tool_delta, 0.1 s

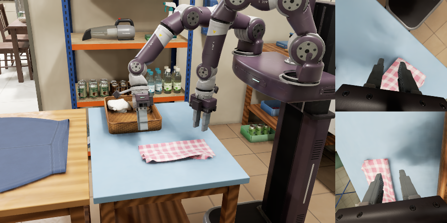R -77 529 1064, 12 90 -42, -23 44 87, 37. L 145 538 1106, -3 100 -2, 69 1 -73, 33. Base. Camera 1398, 1 40 92, 100 -3 0

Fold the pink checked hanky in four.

R502488504503520498500 L494507505509496528498 B500500500
